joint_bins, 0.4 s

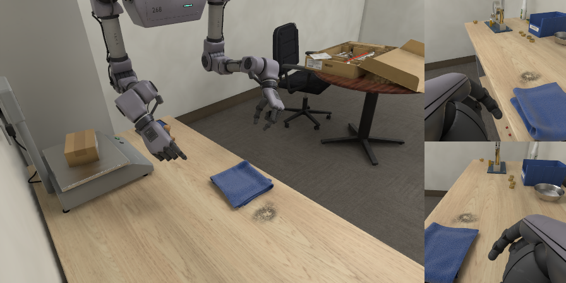R joints -15 -1 118 21 -67 16, 396 -174 146, -3 52 -85, 99 -11 -10, 25, tips 15 19 124, 23 74 125, 5 44 74, -11 40 66, -27 38 59. L joints -15 -3 118 21 -67 15, 395 165 147, -2 -53 -85, -99 -12 10, 24, tips 15 -19 124, 23 -73 125, 5 -43 74, -11 -40 66, -27 -38 59. Torso joints 718. Base. Camera 1152 -436 649, -77 39 -51, 49 87 -7

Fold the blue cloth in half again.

177 113 64 125 128 122 66 128 128 128 128 128 128 128 128 128 128 128 128 128 128 128 173 114 67 127 130 126 63 128 128 128 128 128 128 128 128 128 128 128 128 128 128 128 128 128 128 128
